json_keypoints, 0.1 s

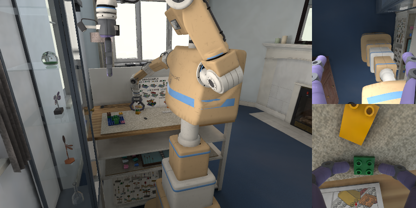R 199 -701 7, 0 0 -100, 98 -20 0, 44, tips 0 -31 130, 0 30 130. L 397 183 545, 4 0 -100, 0 -100 0, 126, tips 0 75 146, 0 -74 147. Base. Camera 389 796 641, -22 -91 -35, -97 24 -1
{"right": {"points": [198.9, -700.7, 127.3, 167.3, -694.6, 7.4, 229.7, -707.5, 7.2], "thumb": [0.0, -30.5, 129.9], "index": [0.0, 29.8, 129.9]}, "left": {"points": [392.0, 182.9, 664.9, 397.2, 109.9, 545.1, 397.3, 256.0, 545.1], "thumb": [0.0, 74.5, 146.0], "index": [0.0, -74.1, 146.5]}, "base": [0.0, 0.0, 0.000]}

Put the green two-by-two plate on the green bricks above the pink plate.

{"right": {"points": [198.9, -700.5, 126.3, 170.9, -695.2, 6.4, 225.8, -706.6, 6.2], "thumb": [0.0, -23.5, 129.9], "index": [0.0, 24.8, 130.9]}, "left": {"points": [392.0, 182.6, 664.9, 397.3, 109.6, 544.9, 397.3, 255.7, 545.0]}}
